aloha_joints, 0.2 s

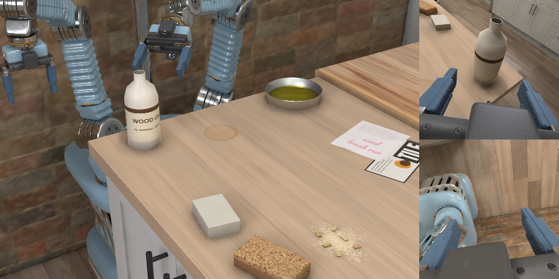R joints 62 -21 26 75 -8 111 -40, 247 -421 958, 0 0 -100, 0 -100 0, 94. L joints -45 17 13 78 -35 37 21, 466 -183 1045, 66 -66 -38, -71 -71 0, 94. Torso joints 254. Camera 1683 -749 1613, -76 43 -49, 51 86 -2
[-0.792, 0.303, 0.235, 1.355, -0.605, 0.641, 0.369, 1.00, 1.088, -0.361, 0.459, 1.317, -0.131, 1.937, -0.699, 1.00, 0.254]

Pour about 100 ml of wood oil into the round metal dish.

done
